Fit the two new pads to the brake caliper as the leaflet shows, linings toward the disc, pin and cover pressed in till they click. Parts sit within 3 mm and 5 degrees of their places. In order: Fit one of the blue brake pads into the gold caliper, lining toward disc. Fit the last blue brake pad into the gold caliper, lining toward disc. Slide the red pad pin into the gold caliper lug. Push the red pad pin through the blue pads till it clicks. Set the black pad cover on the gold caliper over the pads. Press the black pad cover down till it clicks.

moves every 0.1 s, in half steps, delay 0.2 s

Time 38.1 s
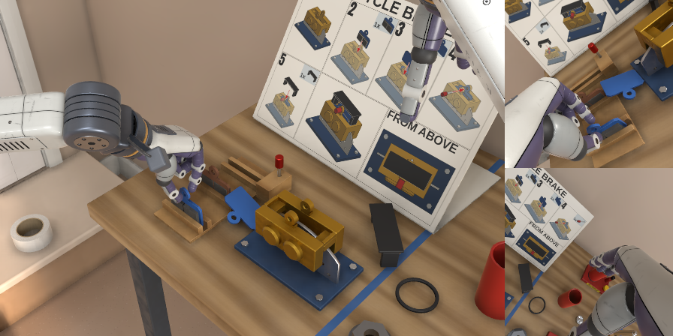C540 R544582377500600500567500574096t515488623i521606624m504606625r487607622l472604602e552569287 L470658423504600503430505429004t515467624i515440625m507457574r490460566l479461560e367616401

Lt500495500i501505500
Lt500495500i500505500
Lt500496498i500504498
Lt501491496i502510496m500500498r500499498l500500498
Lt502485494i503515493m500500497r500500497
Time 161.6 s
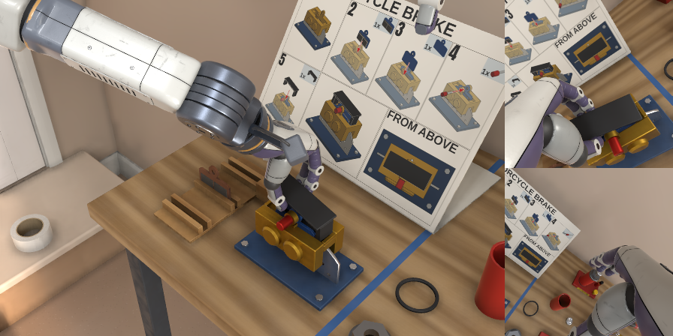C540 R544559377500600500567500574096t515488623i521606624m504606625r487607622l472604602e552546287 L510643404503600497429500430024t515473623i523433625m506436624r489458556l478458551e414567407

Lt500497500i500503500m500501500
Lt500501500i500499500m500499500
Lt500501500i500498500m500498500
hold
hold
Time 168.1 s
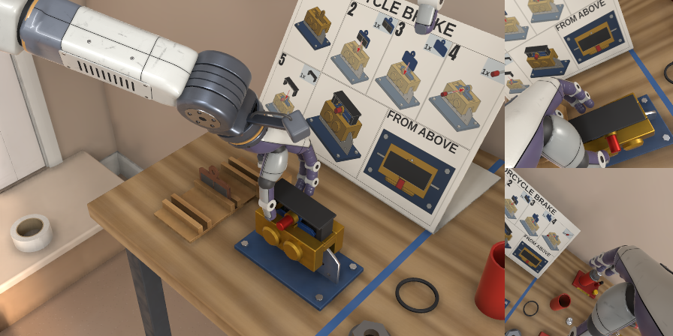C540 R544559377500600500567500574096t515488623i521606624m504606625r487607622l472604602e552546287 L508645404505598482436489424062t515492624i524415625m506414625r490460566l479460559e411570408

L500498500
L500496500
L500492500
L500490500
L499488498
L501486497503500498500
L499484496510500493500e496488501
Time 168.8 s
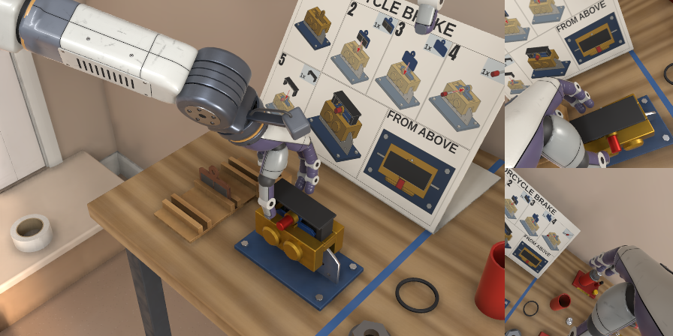C540 R544559377500600500567500574096t515488623i521606624m504606625r487607622l472604602e552546287 L509644404505598482436489424063t515492624i524415625m506414625r490460566l479460559e411570408

L498484494517502489500
L497484492523504485500
L498486489527506482500
L501486490527504482500
L502486489527504482500
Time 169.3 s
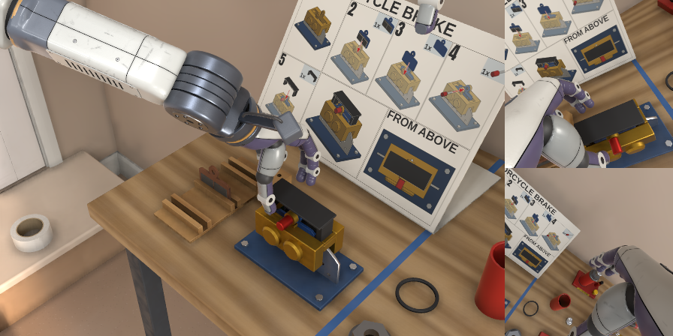C540 R544559377500600500568500574096t515488623i521606624m504606625r487607622l472604602e552546287 L509640403512599492435501424063t515492624i524415625m506414625r490460566l479460559e409568408

L504488488525504484500
L504492488522504486500e500512500
L505494489517504486500
L504498492512502490500
hold
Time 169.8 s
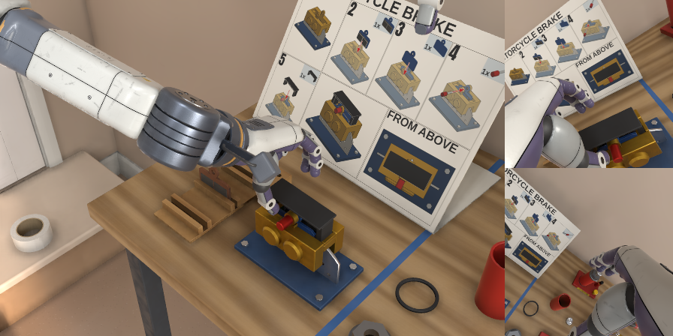C540 R544559377500600500568500574096t515488623i521606624m504606625r487607622l472604602e552546287 L509637401525596511434525429063t515492624i524415625m506414625r490460566l479460559e407572409

hold
hold
Lt505497501i500496500m500499500
Lt531481499i501484498m500488501r500501507l500501502
Lt552457487i502464489m500472501r498492533l500502514
Lt548436468i502454479m499451490r495450553l492480540
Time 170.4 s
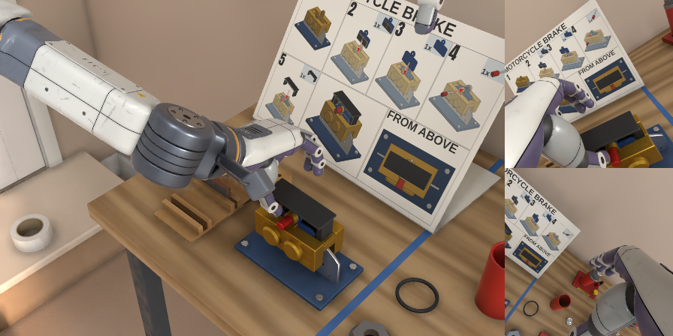C540 R544559377500600500567500574096t515488623i521606624m504606625r487607622l472604602e552546287 L510636400530594517435533432063t516492624i524414625m506414625r490460566l479460559e407573409

Lt517429456i502462476m498452481r492406530l481436536
Lt489444462i501480484m498465478r494407495l480419509
Lt482469478i501491491r497445476l488440485
Lt491490493i499500500m500495495l498477485
Lt497506505i493522518m499522515r501504503l501496496
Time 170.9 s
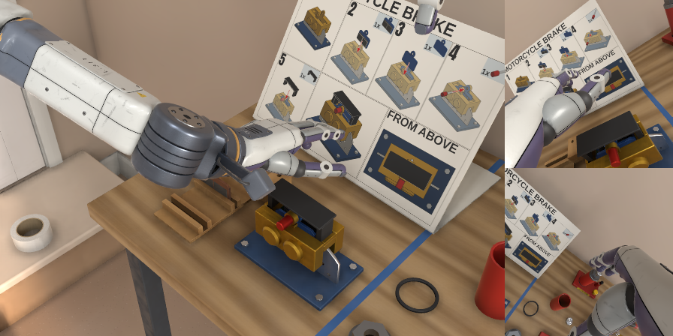C540 R544559377500600500567500574096t515488623i521606624m504606625r487607622l472604602e552546287 L510636400530594517435533432036t569408582i527360601m505354610r483374613l461403603e407573409

Lt495521513i490554530m499570519r503549522l503521513
Lt484535512i493581522m501598486r506591502l511562511
Lt472543502i498570507m503577457r507588462l516576482
Lt471538494i500540497m503535457r505550451l513553459
Lt481523495l509519466
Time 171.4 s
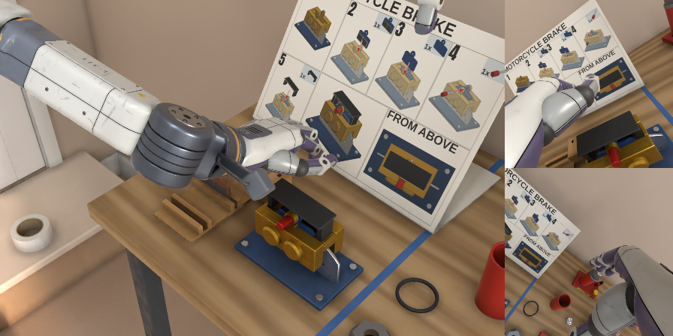C540 R544559377500600500567500574096t515488623i521606624m504606625r487607622l472604602e552546287 L510636400530594517435533432000t551417587i517410628m503422621r485411620l465408603e407573408

Lt489512498i500502500m500502493
Lt497503499i500502500m500500495r500500494l501500494
L500502500t498502498
L500506500i500502499
L501510502i500501500
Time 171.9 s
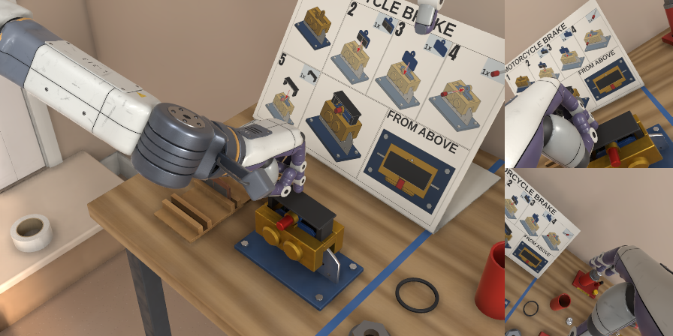C540 R544559377500600500567500574096t515488623i521606624m504606625r487607622l472604602e552546287 L510636400530594517435533432000t522455583i517450625m506457576r490460570l478462562e407573409

L502512503i500501500
L501510504
L499510503
L498508501
L500508500
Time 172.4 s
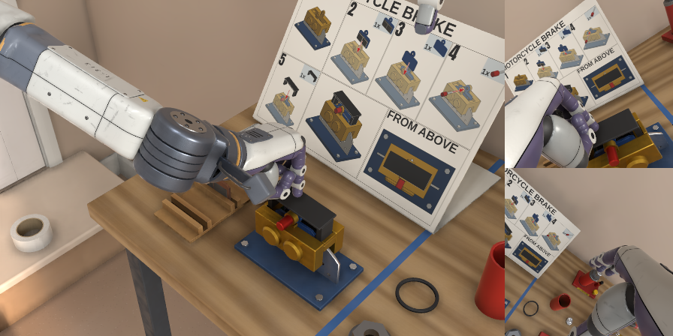C540 R544559377500600500567500574096t515488623i521606624m504606625r487607622l472604602e552546287 L510638401530594517435533432000t521456581i517452625m506456574r490460567l478461560e408574408

L500506500
L500506500
L498504501
L498506501
L501506502
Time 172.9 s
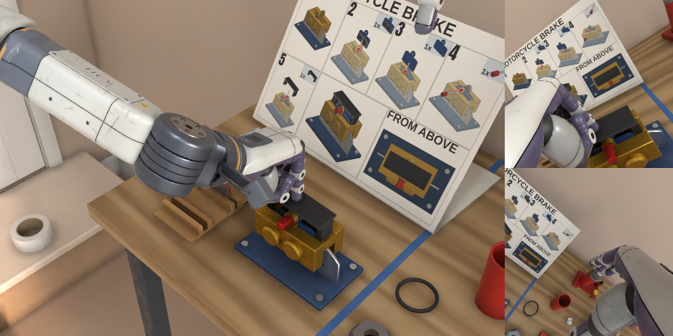C540 R544559377500600500567500574096t515488623i521606624m504606625r487607622l472604602e552546287 L510640401530594517435533432000t521456581i517452625m506456574r490460567l478461560e408576408

hold
L501506502
L500508500
L498510501
L498512501
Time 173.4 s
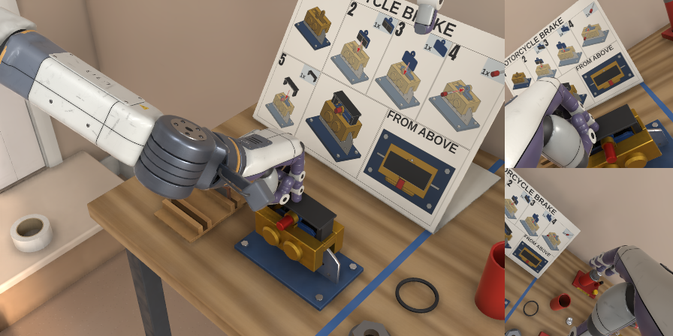C540 R544559377500600500567500574096t515488623i521606624m504606625r487607622l472604602e552546287 L510641401530594517435533432000t521456581i517452624m506456574r490460567l478461560e408576408

L501502502500500500500
hold
hold
Li500499500
hold
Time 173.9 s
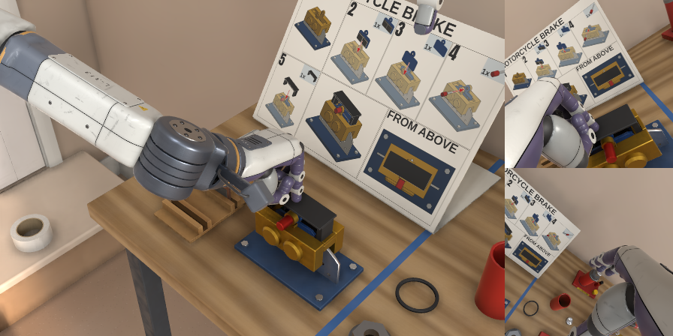C540 R544559377500600500567500574096t515488623i521606624m504606625r487607622l472604602e552546287 L510641401531594517435534432000t521456581i517453624m506456574r490460567l478461560e407577408

hold
hold
L500502500
L500504500i499497501
L500506500
L500508500i499496501
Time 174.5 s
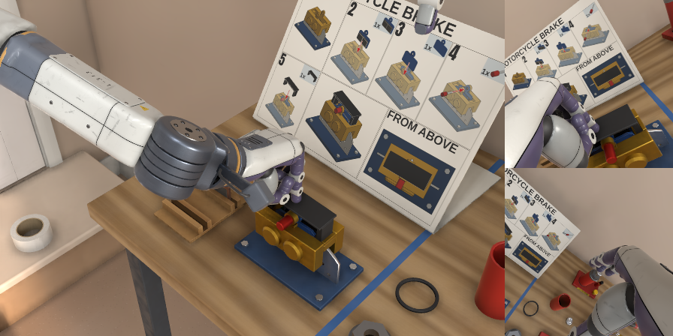C540 R544559377500600500567500574096t515488623i521606624m504606625r487607622l472604602e552546287 L510641401531594517435534432000t521456581i518454624m506456574r490460567l478461560e407577408

L500510500499500503500
Li499496501
L500512500
L500514500
L498516501i499495501
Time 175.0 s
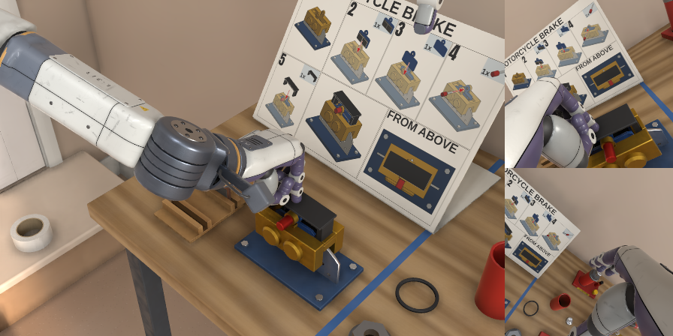C540 R543559377500600500567500574096t515488623i521606624m504606625r487607622l472604602e552546287 L510641401530594518435534432000t521456580i517453624m506456574r490460567l478461560e408577408

L499518503
L499520503
L501522502498500501500
L501524502
L501526502
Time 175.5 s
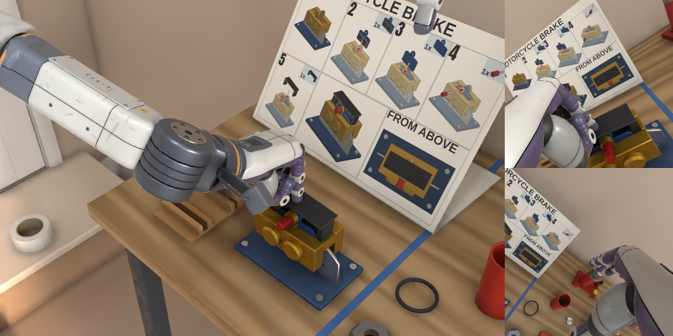C540 R543559376500600500567500574096t515488623i521606624m504606625r487607622l472604602e552546287 L510641401531593518435534432000t521456580i517451625m506456574r490460567l478461560e408577408

L501528502
L501530502
L501532502
L503504505498500501500
L502504503
hold
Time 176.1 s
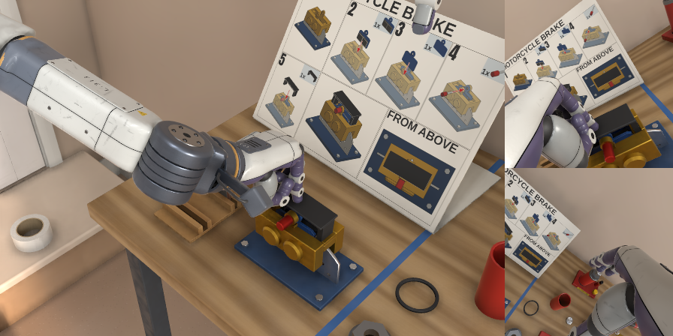C540 R543559376500600500567500574096t515488623i521606624m504606625r487607622l472604602e552546287 L510641401532593519435536432000t521456580i517451625m506456574r490460567l478461560e408578408

hold
hold
Li499494501
hold
L501504502498500504500i499494501
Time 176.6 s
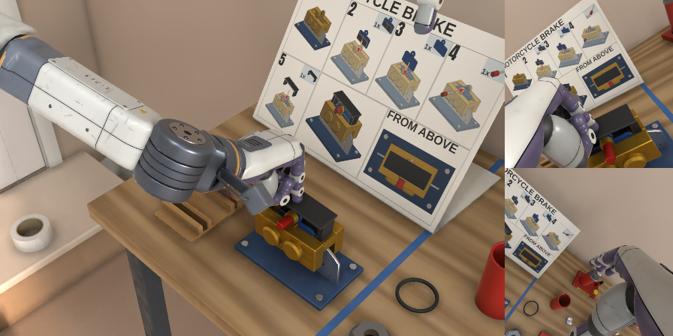C540 R543559376500600500567500574096t515488623i521606624m504606625r487607622l472604602e552546287 L510641401531593518435535432000t521456580i517452625m506456574r490460567l478461560e407578408

L499500503497500507500
L498498504i499494501
L496496508i499494501
L494494509498500501500i499494501
L491494508i499494501
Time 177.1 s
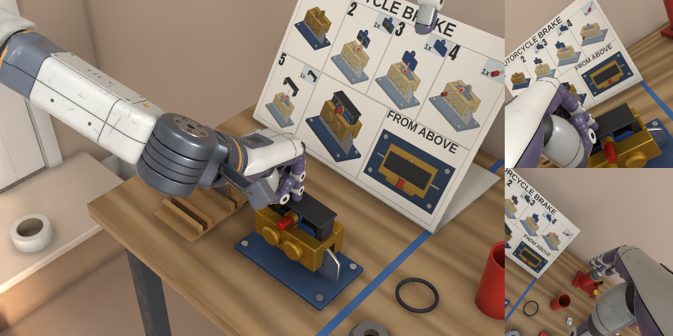C540 R544559377500600500567500574096t515488623i521606624m504606625r487607622l472604602e552546287 L510641401529594517434532432000t521456580i517451625m506456574r490460567l478461560e408577408

L491496508i500501500
L491496508i500502499
L494496509i500502499
L494498509
L491502508i500502500
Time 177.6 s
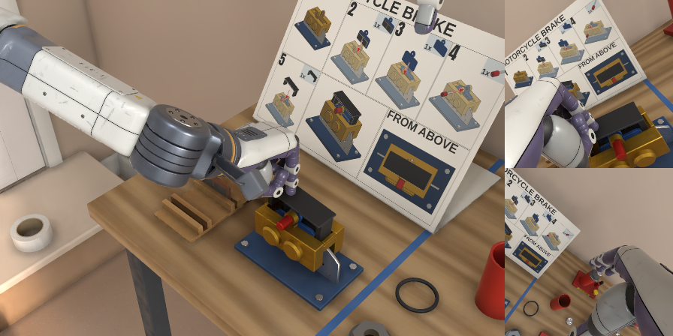C540 R544559377500600500567500574096t515488623i521606624m504606625r487607622l472604602e552546287 L508640404528595516434531432000t521456580i517452625m506456574r490460567l478461560e405576409

L493502507i500502499
L494504506i500501500
L497504507
L498506504i500499501
L500506500
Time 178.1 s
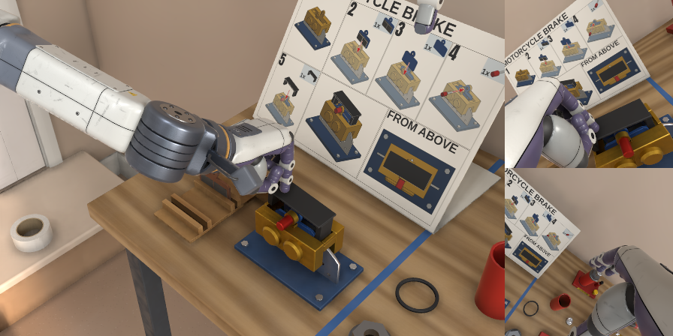C540 R544559377500600500567500574096t515488623i521606624m504606625r487607622l472604602e552546287 L507640405528595516434531432000t521456580i517453624m506456574r490460567l478461560e403576409

hold
L499506498
Li499498500
hold
Li499498501
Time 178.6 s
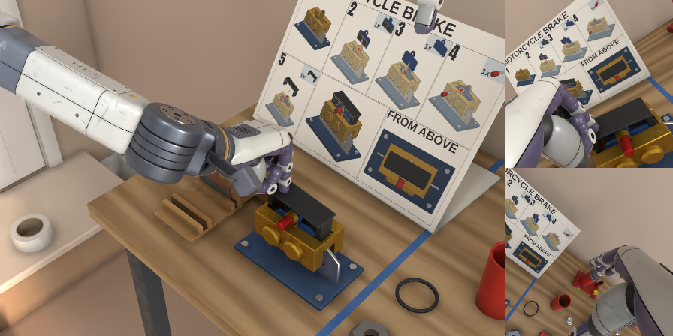C540 R544559377500600500567500574096t515488623i521606624m504606625r487607622l472604602e552546287 L506640406528594516434532432000t521456580i518453624m506456574r490460567l478461560e402576409

hold
hold
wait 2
Li500501500
L501504502e503494501
L501500502i500499500
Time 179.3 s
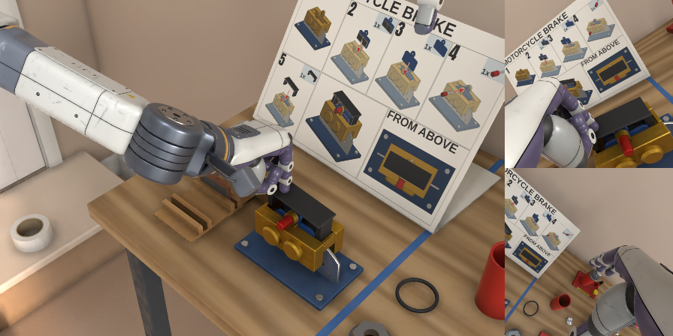C540 R544559377500600500567500574096t515488623i521606624m504606625r487607622l472604602e552546287 L506640405529594517434532432000t521456580i517452625m506456574r490460567l478461560e402576409

L501498502i500499500
L500494500
L498490501
L498488501i500498501
L500488500
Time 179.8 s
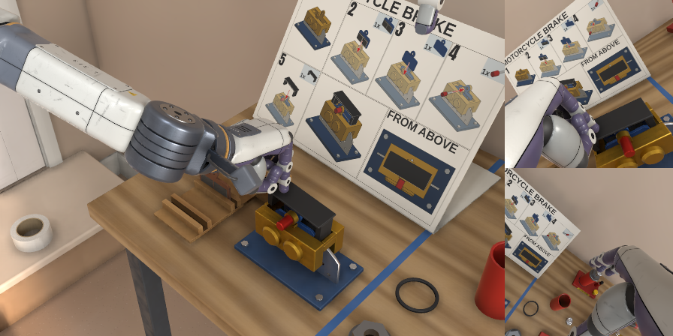C540 R544559377500600500567500574096t515488623i521606624m504606625r487607622l472604602e551546287 L506640406528595516434531432000t521456580i518454624m506456574r490460567l478461560e402575409

L502490499498500504500
L503490501496500508500
L504490499493500512500
L505490497491500515500
L508490495489500517500
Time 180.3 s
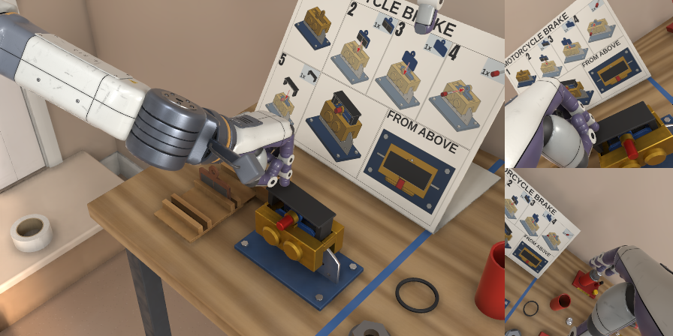C540 R544559377500600500567500574096t515488623i521606624m504606625r487607622l472604602e551546287 L506637406525596515433528431000t521456580i518452625m506456574r490460567l478461560e402573409

L511490495490500518500
L513492494490500518500e533472495
L516492492490500518500
L518494491489500517500
L518496491491500515500
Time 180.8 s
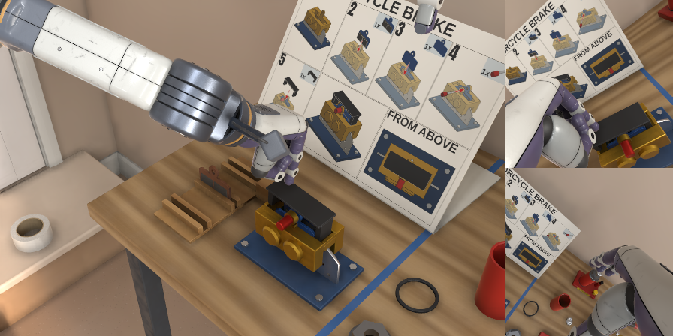C540 R544559377500600500567500574096t515488623i521606624m504606625r487607622l472604602e552546287 L508635404511599506430512429000t521456580i518452625m506456574r490460567l478461560e408567408

L518496491493500514500
L515496490493500512500
L510498493
hold
hold
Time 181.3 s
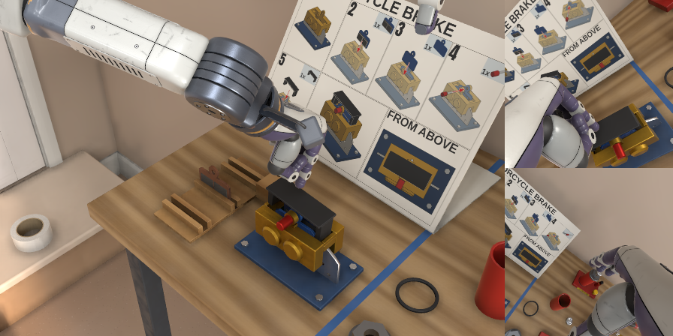C540 R544559377500600500568500574096t515488623i521606624m504606625r487607622l472604602e552546287 L512634401499600499430499429000t521456580i518452625m506456574r490460567l478461560e416564407

L500500500
hold
Lt500499502i499497501m500500501
Lt499502518i499483504m499499512
Lt496519538i501467505m498487534
Lt495542540i502453500m499456547
Lt495551523i505461496m501443535l501500500
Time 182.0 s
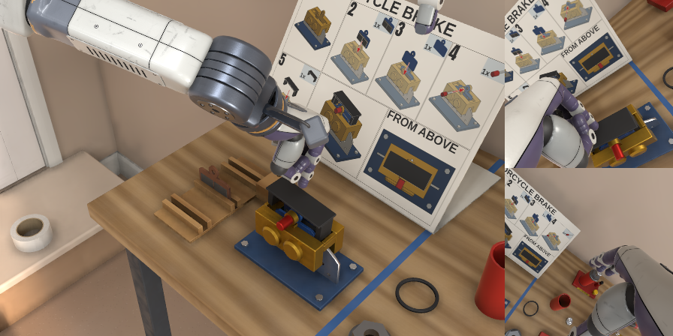C540 R544559377500600500567500574096t515488623i521606624m504606625r487607622l472604602e552546287 L512634401499600499430499429000t521456586i517447626m506457578r490460567l478461560e417564406

Lt498536505i506475495m502453514
Lt499517498m502476501
Lt500507498
Lm500497500
L498500501t500488501i500513501m500510500
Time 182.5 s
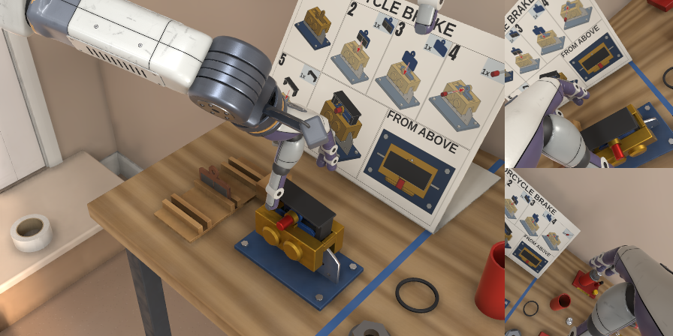C540 R544559377500600500567500574096t515488623i521606624m504606625r487607622l472604602e552546287 L512634401499600499430499429096t515509624i523395624m506396625r490460567l479461560e417564406

L498500504501500502500t500484501i500516501m500512500
L494500506t500485501i500513501m500512500
L494502506501500502500t500489500i500511500m500512500
L493504507501502502500t500488500i500512500m500512500
L494508509504502502500t500494500i500510500m500512500
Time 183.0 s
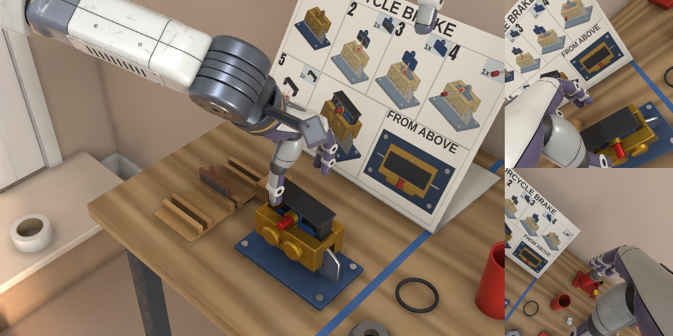C540 R544559377500600500567500574096t515488623i521606624m504606625r487607622l472604602e552546287 L512634402498600500430499429074t515496625i524410625m507406625r490460567l479461560e417564406

L494510509504502502500t500496500i500505500m500505500e502496499
L497512507t500497500m500505500
L498512504501502502500
L498516504502502503500i500502500r500500499
L498518504504502502500i500501500
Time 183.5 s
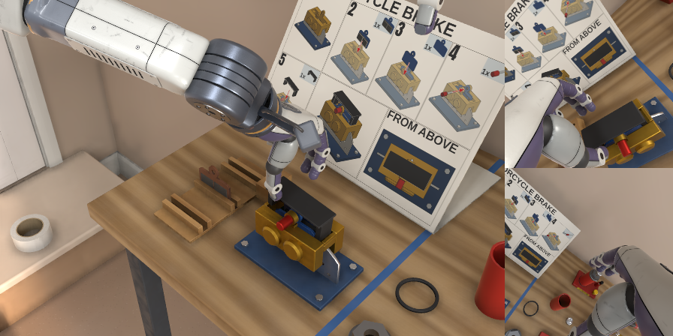C540 R544559377500600500567500574096t515488623i521606624m504606625r487607622l472604602e552546287 L510636404497600502429499430051t515487625i524422626m506419625r490460567l479461560e417563407

L498518504
L497518502501502502500i500499500
L498516501501502502500
L500514500
hold
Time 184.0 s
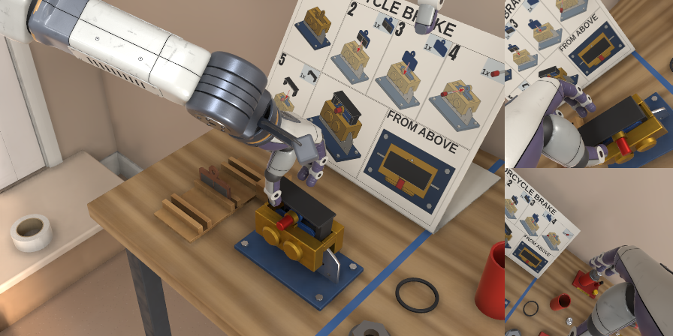C540 R544559377500600500567500574096t515488623i521606624m504606625r487607622l472604602e552546287 L510640405496600504428499431047t515484625i524423626m506422625r490460566l479461559e417565407

hold
hold
L501498497502500499500t500498500i500501500m500501500
L499498496t500493499i500504499m500503499r500499499l500500499
L499498496502500499500t500497500i500502500m500501500r500499500l501500500
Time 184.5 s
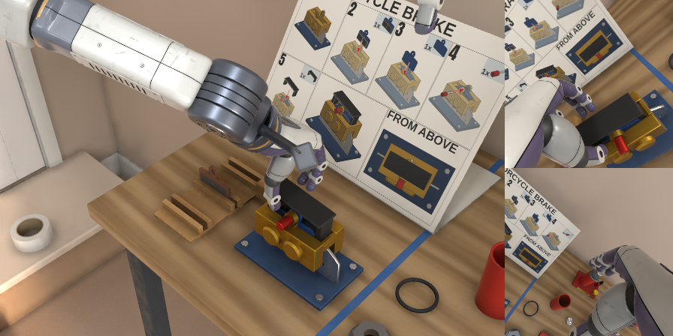C540 R544559377500600500567500574096t515488623i521606624m504606625r487607622l472604602e552546287 L510642405495600504427499431047t515484625i524422626m506422625r490460566l479461559e417566407

Lt500493499i500504499m500504499r500500499l500500499
Lt500502500i500500501m500501500r500500501l500500501
Li500499500
Li500499500
Lt500496501i500506500m500504501
L500502500t500496500i500505500
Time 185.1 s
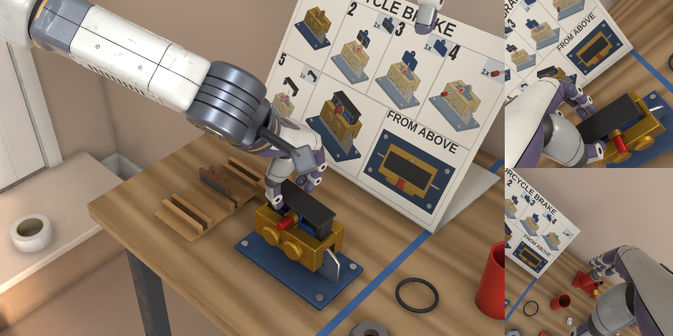C540 R544559377500600500567500574096t515488623i521606624m504606625r487607622l472604602e552546287 L510641404496600505427500431040t515480624i524425626m506425625r490460566l479461560e417566407

Lt500495500i500505500m500505500
Lt500499500i500501500m500506500
Lt500498500i500501500m500502500
Lt500493498i500503499m500503498r500500499l500500499
Lt501487497i499506499m500504498r500500497l501500497
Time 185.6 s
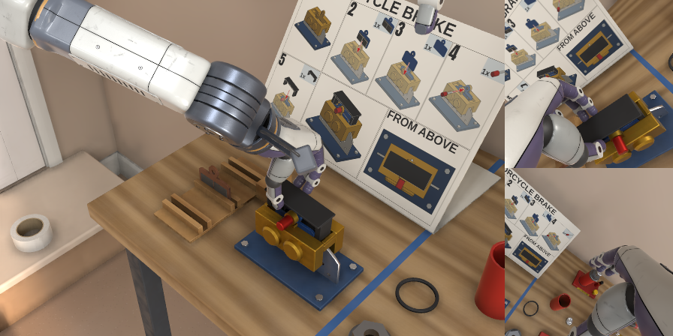C540 R544559377500600500567500574096t515488623i521606624m504606625r487607622l472604602e552546287 L510642404496600505427500431034t515479625i524429626m506430626r490460566l479461560e417566407

Lt501486497i499506499m500506498
Lr500500497l501499497
Li500507498r500500497l501500497
Lr500500497l500500498
Lr500500497l500500498
L500500500500498500500
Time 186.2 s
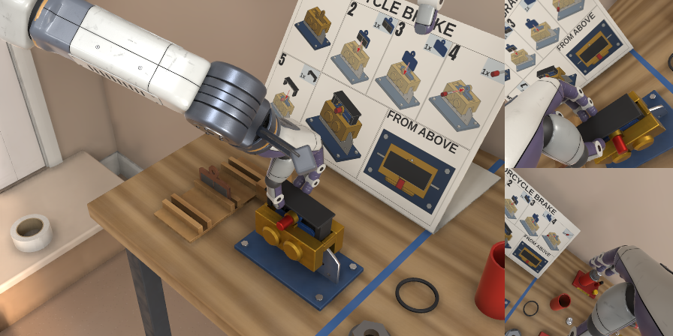C540 R544559377500600500567500574096t515488623i521606624m504606625r487607622l472604602e552546287 L510642404496600505427500431031t515476624i524430625m507430625r490460562l479460556e417566407

L502500499i499506499r500499497l500499498
L502500496498498501500
hold
L503502498499498503500m499506498r499499498l500499498
L503502498499498503500
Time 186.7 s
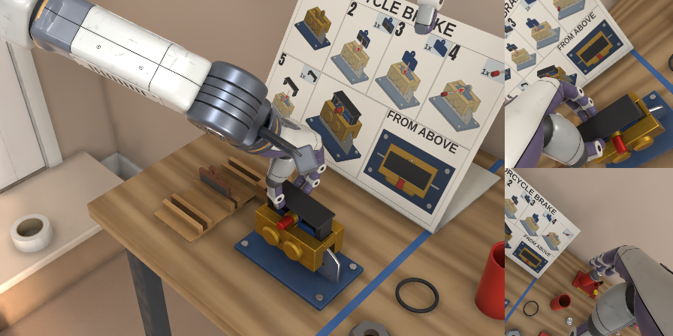C540 R544559377500600500567500574096t515488623i521606624m504606625r487607622l472604602e552546287 L510641404495600505428500430031t515476624i524431625m507431625r490459558l479460553e418566406

hold
Lr500498499l500499500
L500502500499500498500
hold
L498502501498500497500
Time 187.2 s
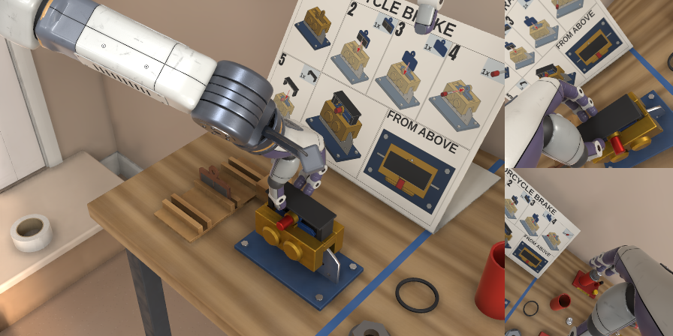C540 R544559377500600500567500574096t515488623i521606624m504606625r487607622l472604602e552546287 L510642403494600504429498430031t515476624i524431625m506431625r490457556l478458551e419566406

hold
L499502503496500498500
hold
L499504503498500497500
L497506502
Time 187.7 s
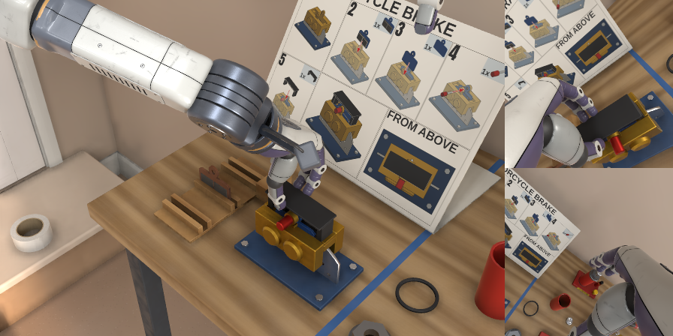C540 R544559377500600500567500574096t515488623i521606624m504606625r487607622l472604602e552546287 L510642403496600502429498430031t515476624i524431625m506431625r490457556l478458551e418567406

L497506502498500497500
L500500500500500500500
hold
hold
hold
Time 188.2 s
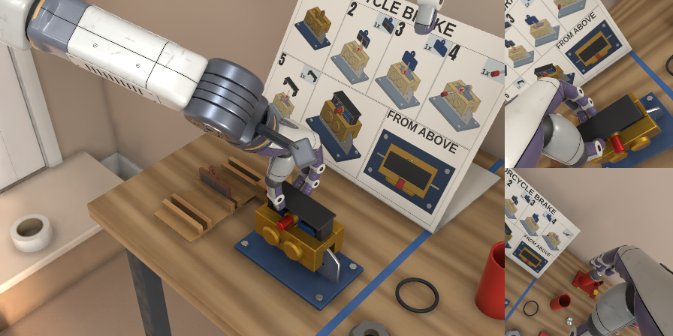C540 R544559377500600500567500574096t515488623i521606624m504606625r487607622l472604602e552546287 L510642403497600501429499430030t515476624i524431625m506431625r490457556l478458551e416567407

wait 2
Lt501494499i500503499m500503499
Lt500501500i500499500m500500501
Lt500502500i500498500m500498500
Lt500504500i500496500m500496500
Lt500507500i500492500m500492499r500501502l500501501
Li500494500m500493500r500504504l501502505
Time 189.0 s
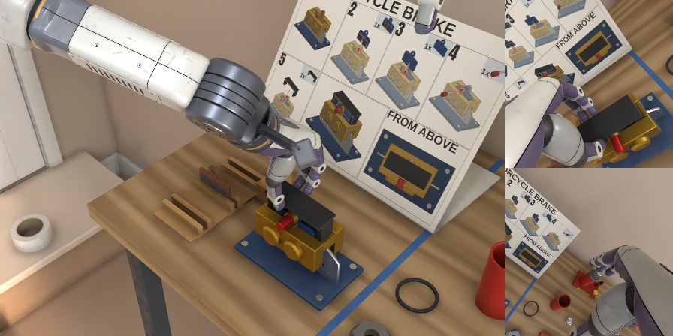C540 R544559377500600500567500574096t515488623i521606624m504606625r487607622l472604602e552546287 L510642403497600501429499430033t515478624i524430625m506430626r490457556l478458551e417567407

Lt500503500r500501505l500501503
Lr500501503l501501505
Lr500499504l501501504
hold
Lr500499503l500500502
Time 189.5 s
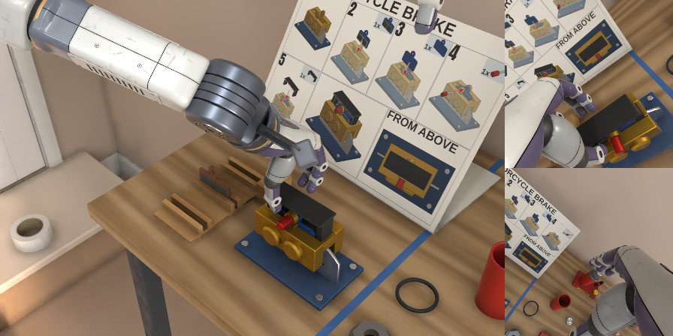C540 R544559377500600500567500574096t515488623i521606624m504606625r487607622l472604602e552546287 L510642403497600501429499430047t515484624i524423625m506422625r490459561l478460555e417567407

Lr500500502l500500501
hold
Lr500501501
Lr500501501
hold
L502496499
L502492499499498498500
L503488501
